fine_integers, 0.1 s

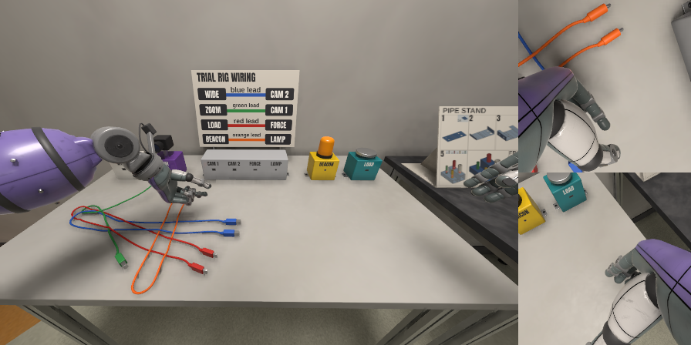R 419 -344 242, 5 66 -75, 61 -62 -50, 96, tips 15 -12 123, 21 106 124, 4 106 125, -13 107 122. L 590 158 94, 24 -88 -41, -14 -45 88, 10, tips 15 -29 124, 16 -65 125, 6 -44 74, -10 -41 66. Base. Camera 203 1 391, 85 1 -52, 1 -100 0
41863,-34434,24217,-23300,-7677,-3494,9600,1496,-1205,12306,2111,10568,12423,395,10636,12531,-1255,10673,12161,59013,15823,9417,20044,116,3410,1016,1519,-2924,12419,1591,-6509,12532,583,-4371,7424,-996,-4055,6571,0,0,0

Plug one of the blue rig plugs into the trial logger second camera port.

41855,-34430,24223,-23297,-7677,-3497,9600,1492,-1200,12307,2112,10562,12425,393,10631,12533,-1256,10666,12164,57727,15371,8734,21153,-2626,3264,1020,1532,-2920,12419,1491,-6509,12532,571,-4380,7443,-998,-4054,6580,0,1,0
